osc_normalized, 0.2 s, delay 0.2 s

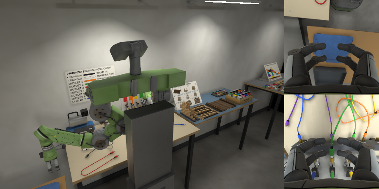R 596 -398 194, 0 0 -100, 0 100 0, 25, tips 18 -21 131, 18 20 130, -18 21 130, -18 -21 131. L 183 500 193, 0 0 -100, -100 -7 0, 26, tips 18 21 131, 18 -21 131, -18 -21 130, -18 21 131. Base. Camera -754 381 982, 81 -43 -39, -48 -88 -3

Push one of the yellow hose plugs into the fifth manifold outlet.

[-0.166, 0.058, 0.049, -0.007, 0.003, 0.301, 0.60, 0.000, 0.000, 0.000, 0.000, 0.000, 0.000, 0.000, 0.000, 0.000, 0.000, 0.000, 0.000, -0.002, -0.001, 0.001, 0.000, 0.000, 0.000, 0.59, 0.000, 0.000, 0.000, 0.000, 0.000, 0.000, 0.000, 0.000, 0.000, 0.000, 0.000, 0.000, 0.000, 0.000, 0.000]
